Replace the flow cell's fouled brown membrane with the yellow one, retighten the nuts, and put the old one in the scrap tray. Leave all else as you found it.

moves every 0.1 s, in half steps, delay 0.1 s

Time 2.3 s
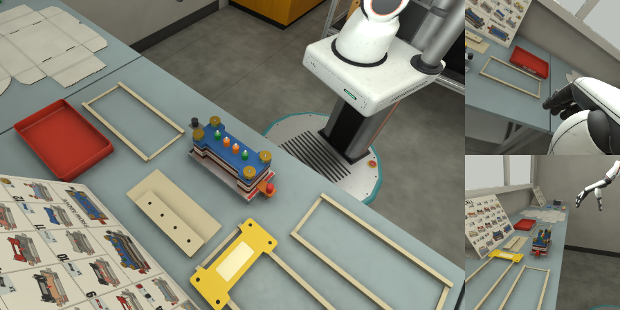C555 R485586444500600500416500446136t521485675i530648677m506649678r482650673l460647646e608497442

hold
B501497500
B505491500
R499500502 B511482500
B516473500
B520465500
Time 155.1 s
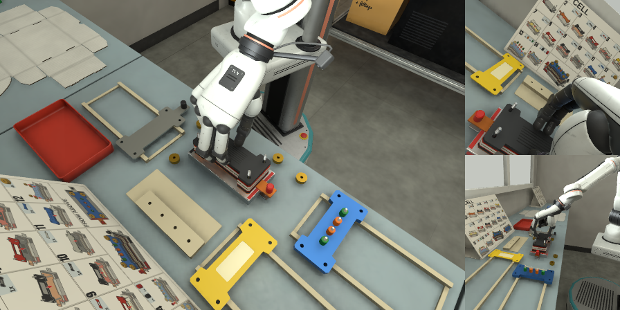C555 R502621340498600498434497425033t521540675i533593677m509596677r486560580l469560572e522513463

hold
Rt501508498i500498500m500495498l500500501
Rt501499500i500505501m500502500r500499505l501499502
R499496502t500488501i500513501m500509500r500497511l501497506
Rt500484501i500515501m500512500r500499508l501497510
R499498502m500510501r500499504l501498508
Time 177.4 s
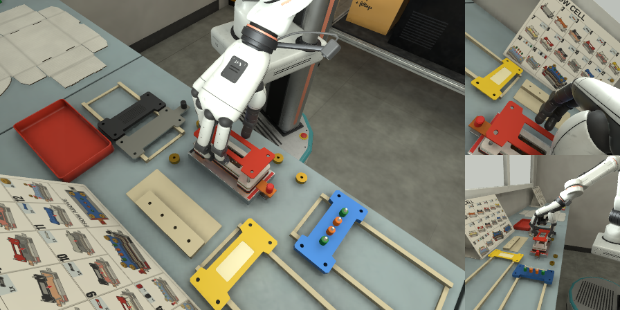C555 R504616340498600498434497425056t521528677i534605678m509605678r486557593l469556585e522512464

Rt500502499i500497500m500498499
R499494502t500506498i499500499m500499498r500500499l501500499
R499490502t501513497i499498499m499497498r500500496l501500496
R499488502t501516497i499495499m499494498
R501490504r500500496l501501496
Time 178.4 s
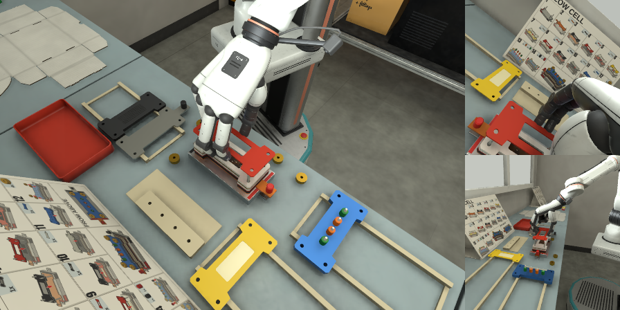C555 R504614340498600498435497424049t522531676i533602678m509601678r486558585l470557577e522512465

R502484501r500501496l500501497
R507472496500496500500
R528468481500480500500
R550474462500466500500r499502498l500501498
R572484443501450498500
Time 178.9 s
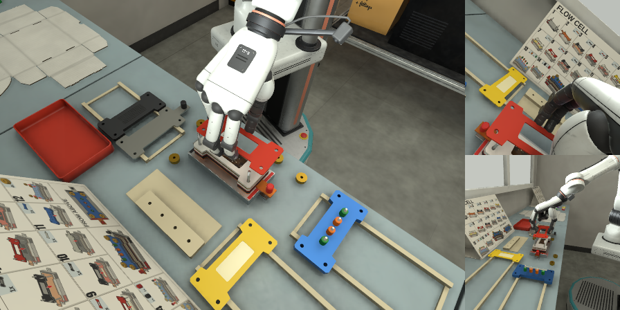C555 R508609337498600498443497418049t522531676i533602678m509601678r486559581l469559573e523512466

R587494431499440498500
R589504433497440497500
R583508438497444497500
R578510441497446495500
R579514439497446495500
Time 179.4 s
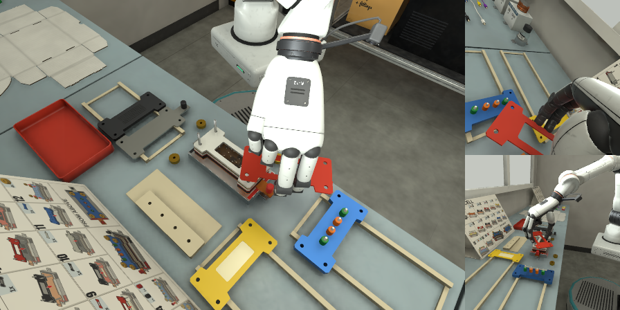C555 R531609319499600498492498400049t522531676i533602678m509601678r486560579l469560572e524516454

R580518437495446495500
R580520437496446493500
R582520435498444493500
R578518441497448495500
R571516447497454495500
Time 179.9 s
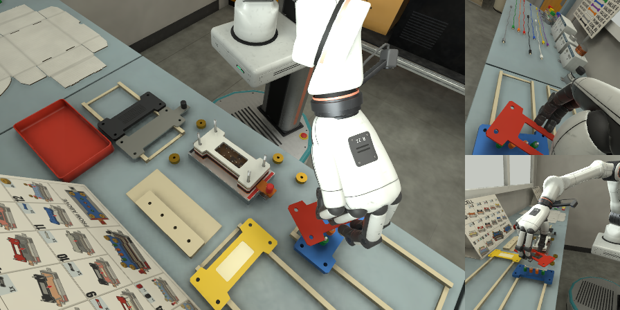C555 R553615301501600499544498410049t522531676i533602678m509601678r486560579l469560572e526528433

R563514453498458493500
R557518458498462493500
R552528462499468496500
R541532470499474496500
R525536484499484496500
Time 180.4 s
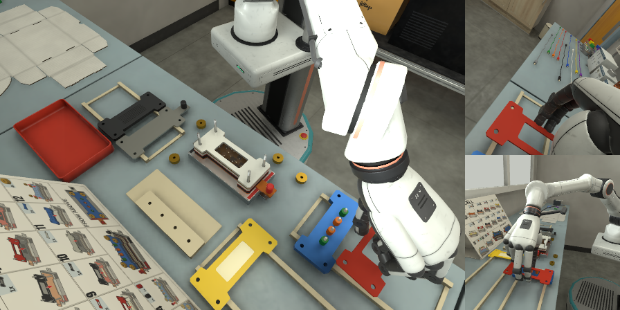C555 R569620289503600500573497432049t522531676i533602678m509601678r486560579l469560572e529550412

R508536494
R500532500
R499534502
R499532502
R499532502
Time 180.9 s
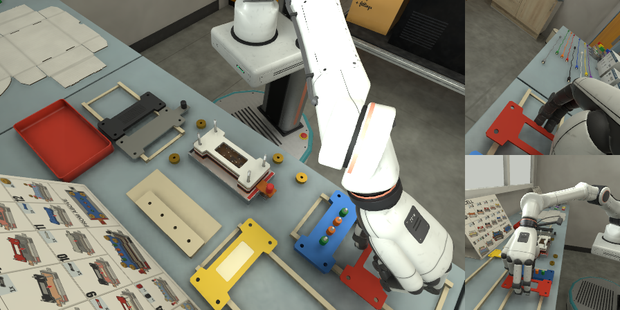C555 R571630287505600500576496435049t522531676i533602678m509601678r486560579l469560572e530559407

R499528502t499514498r500501500
R501522504
R501512504
R501500502
hold
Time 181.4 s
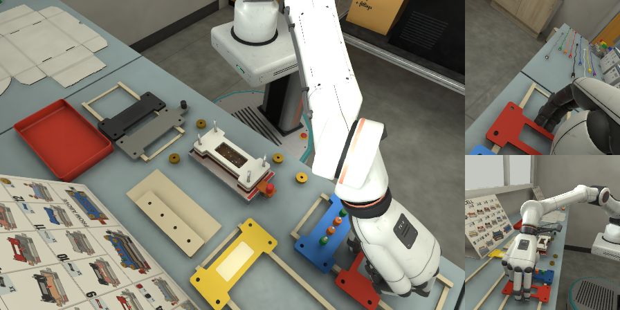C555 R571636287505600500576496435049t520531677i533601678m509601678r486561579l469560572e530560407

hold
Rt501510498i500496499m500495498
Rt500502500i500499500m500499500
Rt500499500i500501500m500501500
Rt500498500i500502500m500501500
Rt500498500i500502500m500502500
Rt500497500i500502500m500502500
Rt501493500i500505500m500505500r500499502l500499502
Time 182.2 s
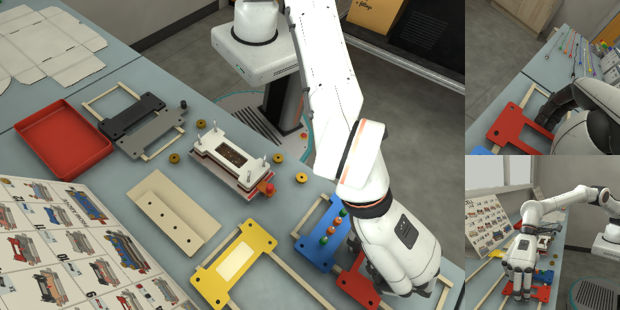C555 R571636287505600500576496435053t520530676i534603678m509604678r486561579l469560572e530560407

Ri500504500r500495505l501496504
Rt501493501r500497508l500498506
Rt501496501r500499505l502497506
Rr500500503l501499508
R499498502t501497500r500501505
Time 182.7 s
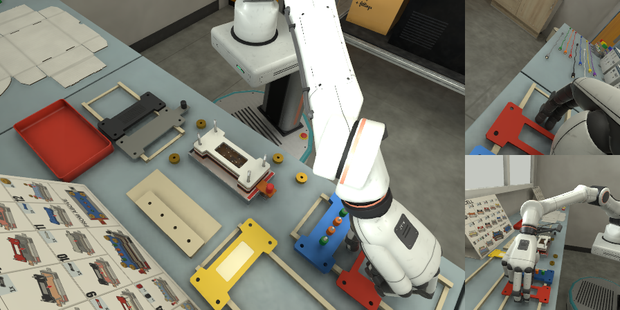C555 R571636287505600500576496435063t521524677i534608678m509608678r486557587l469556578e530560407

R499494504
R499480504r500501504
R499462502t500501500r500500503l501500501
R499448502t500503500r500499502
R499444504
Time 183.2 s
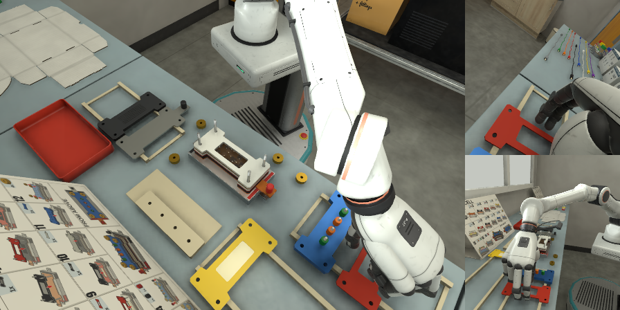C555 R571633287505600500576496435065t522521677i534608678m509609678r486558592l470555584e530559407

R494442509500504500500
R483446516500512500500
R468460526500520500500
R456472538499528502500
R451476543499534502500
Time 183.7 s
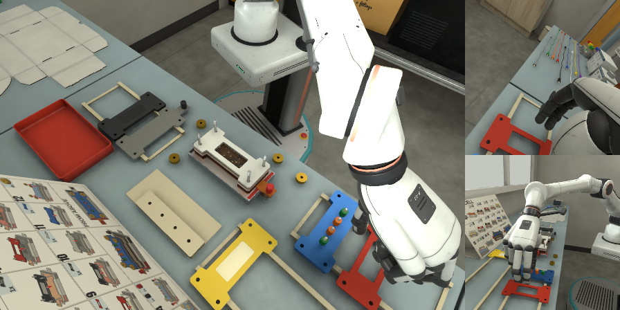C555 R567619290505600499570495429063t522524677i534608678m509609678r486557593l470555585e528548413

R441476550499540502500
R430480558501544502500
R424482564501548502500
R422480566501552504500
R420478563503552505500
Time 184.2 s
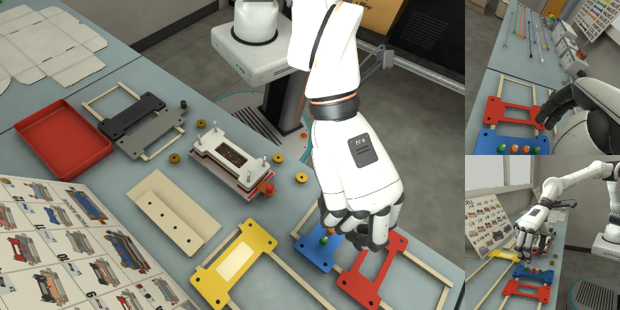C555 R550614304505600497536495407063t522524677i534608678m509609678r486557593l470555585e525526435

R418478565503552505500
R418480565503554505500
R420482563503554505500
R418488565503554505500
R416492566503556505500
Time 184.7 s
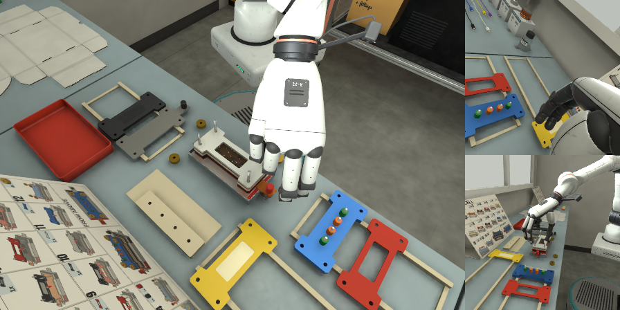C555 R528609321502600496485496401063t522524677i534608678m509609678r486557593l470555585e523515456

R413498567505558505500
R411502567505556505500
R430514551505544505500
R456528533503530503500
R479538517503514503500t500501500
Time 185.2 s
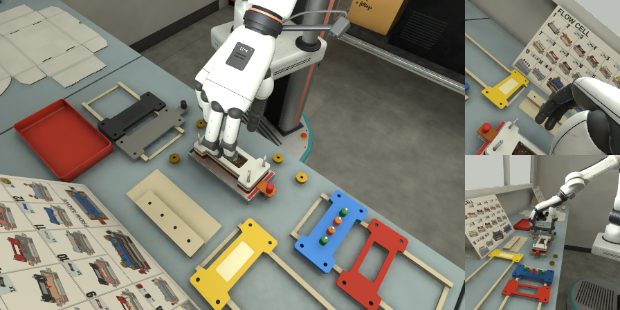C555 R505609339500600496439497421063t522524677i534608678m509609678r486557593l470555585e522511468

R492540506503504503500
R498540501
R498540501
R499534502
R501528502
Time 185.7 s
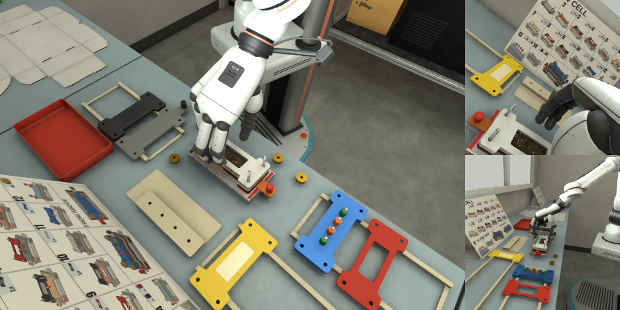C555 R502621341499600498434498425062t522525677i534608678m509609678r486557593l470555585e522512463

R501516502
hold
hold
hold
R499506502
R498514501
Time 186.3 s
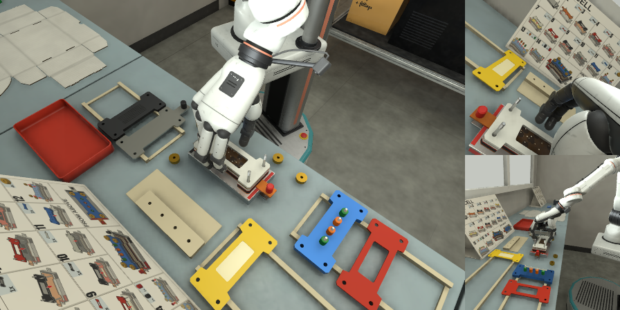C555 R503625341498600498434497425062t522525677i534608678m509609678r486557593l470555585e522513462

R498516501
R499512502
hold
hold
R499498502
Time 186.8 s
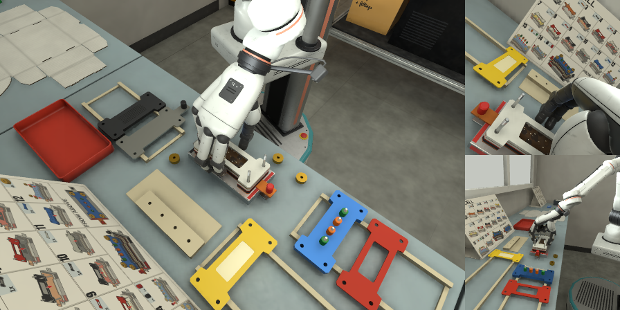C555 R502629341498600498434498425062t522525677i534608678m509609678r486557593l470555585e522513460

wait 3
R499496502t500505500i500494500m500494500
R499494502
R499492502t499505500i500494500m500494500
Rt499505500i500495500m500494500
R499494502t500501499i500499499m500499499
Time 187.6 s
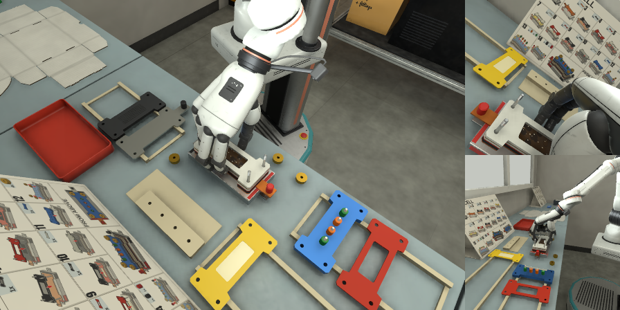C555 R502628341498600498434497425052t522529677i534602678m509603678r486557594l470555585e522513460

R501492502t500506499i500496499m500496499r500500499l500500499
R501494502t501510498i500495499m500495498r500500496l500500496
R499492502t501511498i499493499m500493498l501500496
R499492502i499493499r500500496l501501496
R499492502r500500496l501501496
